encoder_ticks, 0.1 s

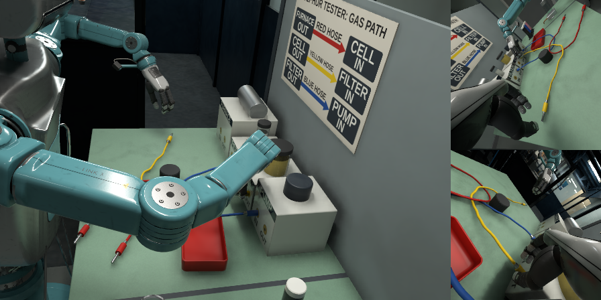R joints 92 26 -81 72 106 -59 -58, 604 -51 67, 17 6 -98, -6 100 5, 30, tips 15 24 124, 21 69 125, 4 69 125. L joints 75 98 -66 124 106 -47 -37, 430 361 107, 15 5 -99, -58 81 -5, 29, tips 15 -25 124, 21 -68 126, 4 -69 125. Torso joints 206. Base. Camera 325 -806 656, 25 82 -51, 97 -22 11
3093,2341,1132,2872,3253,1375,1389,30,15,24,124,21,69,125,4,69,125,2899,3162,1299,3457,3254,1517,1626,29,15,-25,124,21,-68,126,4,-69,125,206,0,0,2048

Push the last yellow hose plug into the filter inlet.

3121,2350,1116,2888,3271,1375,1403,31,15,24,125,21,70,125,4,70,125,2885,3159,1309,3506,3130,1546,1808,29,15,-25,124,21,-68,126,4,-69,125,204,0,0,2048
